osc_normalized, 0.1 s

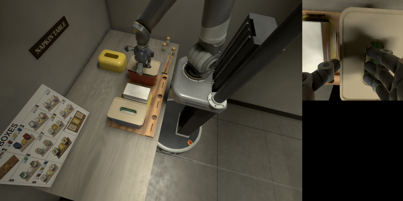R 369 -20 170, 0 -1 -100, 1 -100 1, 47, tips 0 -36 175, 30 34 178, 0 35 178, -30 34 178. Base. Camera 204 553 836, 7 -48 -88, -96 -26 7

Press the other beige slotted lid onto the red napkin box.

[-0.004, 0.000, -0.005, -0.005, 0.004, 0.000, 0.58, 0.000, 0.000, 0.000, 0.000, 0.000, 0.000, 0.000, -0.006, -0.001, 0.000, 0.000, 0.000, 0.000, 0.000, 0.000]
